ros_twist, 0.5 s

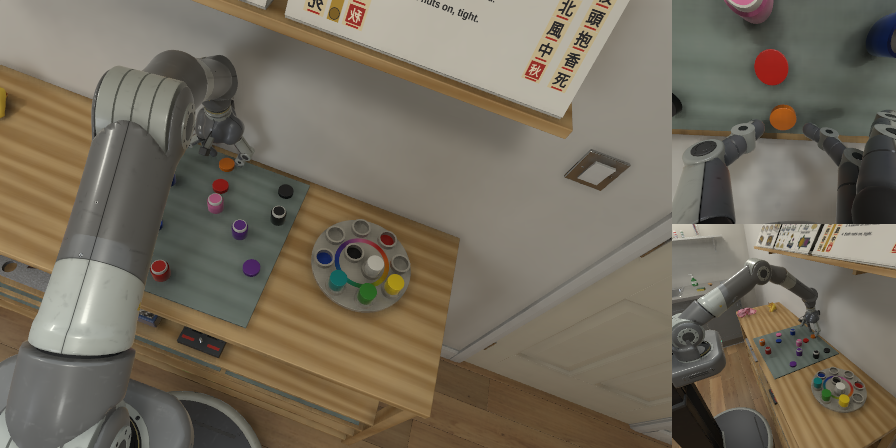R 770 154 53, 13 0 -99, 1 100 0, 52, tips 0 -39 176, 30 120 161, 0 36 178, -30 125 157. Base. Camera 85 -201 926, 57 1 -82, 29 -94 19

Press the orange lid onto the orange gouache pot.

twist: {linear: {x: 0.001, y: 0.000, z: -0.006}, angular: {x: 0.00, y: 0.00, z: 0.00}}
gripper: {position: 0.053}
thumb: {thumb_x: 0.000, thumb_y: 0.000, thumb_z: 0.000}
index: {index_x: 0.000, index_y: -0.004, index_z: 0.003}
middle: {middle_x: 0.000, middle_y: 0.000, middle_z: 0.000}
ring: {ring_x: 0.000, ring_y: 0.000, ring_z: 0.000}
cmd_vel: {linear: {x: 0.000, y: 0.000}, angular: {z: 0.000}}
